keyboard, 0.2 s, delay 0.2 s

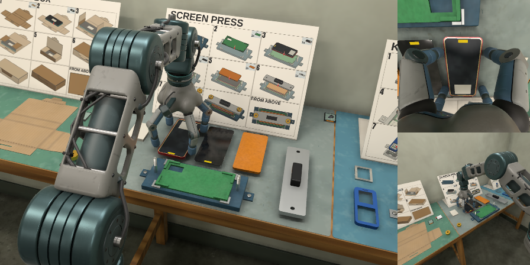R -37 622 820, 0 100 0, -46 0 89, 118, tips 0 -68 157, 68 0 157, 0 68 157, -68 0 157. Camera 647, 1 60 80, 100 -2 0

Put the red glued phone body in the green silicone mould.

> f1 x2 thumb 0 4 0 index -4 0 0 middle 0 -3 0 ring 4 0 0
